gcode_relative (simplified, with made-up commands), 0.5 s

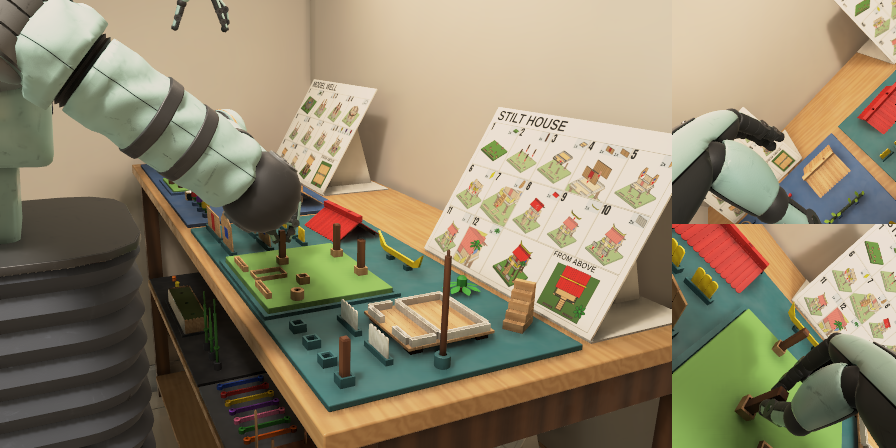R 411 52 71, 2 -4 -100, 100 -6 2, 1, tips 15 30 104, 13 49 105, 5 37 53. L 375 417 410, -1 0 -100, -100 0 1, 81, tips 13 10 103, 18 -89 104, 3 -90 105. Base. Camera 77 -902 388, 40 87 -28, 91 -41 0

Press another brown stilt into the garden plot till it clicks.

T1 G91 G1 X0.3 Y-0.4 Z2.9 A0.0 B0.0 C0.0 S0.0
T1 M100 (thumb) -0.1 -1.3 1.0
T1 M100 (index) -0.2 1.6 1.4
T1 M100 (middle) 0.1 -0.3 4.0
